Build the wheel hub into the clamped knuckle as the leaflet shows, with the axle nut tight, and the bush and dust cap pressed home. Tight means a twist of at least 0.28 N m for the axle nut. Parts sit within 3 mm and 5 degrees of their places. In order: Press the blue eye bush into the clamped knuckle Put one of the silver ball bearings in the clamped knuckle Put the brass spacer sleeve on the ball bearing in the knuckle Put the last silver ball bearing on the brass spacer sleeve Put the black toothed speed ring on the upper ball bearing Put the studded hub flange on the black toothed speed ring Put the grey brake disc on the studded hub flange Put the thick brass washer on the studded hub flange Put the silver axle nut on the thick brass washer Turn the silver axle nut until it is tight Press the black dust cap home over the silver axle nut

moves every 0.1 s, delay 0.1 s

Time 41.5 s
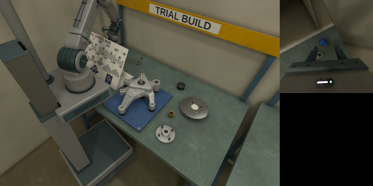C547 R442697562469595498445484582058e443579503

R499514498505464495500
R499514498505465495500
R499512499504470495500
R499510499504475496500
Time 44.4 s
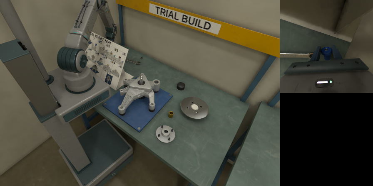C547 R441709557483598489405487529039e441584507

R517473490493499501500e503489493
R522471478489499502500e504488492
R526467469487498502500e508486490
R531464464485498502500
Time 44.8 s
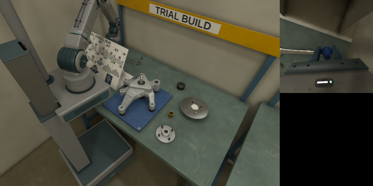C547 R450697550481595477405488529039e444579503

R532463461484497502500
R532465460484497502500
R533467459484497502500
R535471458483498502500
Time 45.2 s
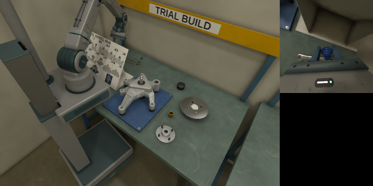C547 R462683534480588457404491527039e448574498

R537475457483498502500
R538480455483498502500
R539484454484497503500
R539489454484497503500
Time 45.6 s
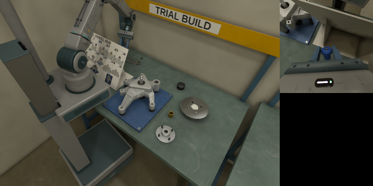C547 R477674516478575437404494526039e455573495

R540493454484497502500
R540496454484498502500
R540497454484498502500
R540499454484497502500
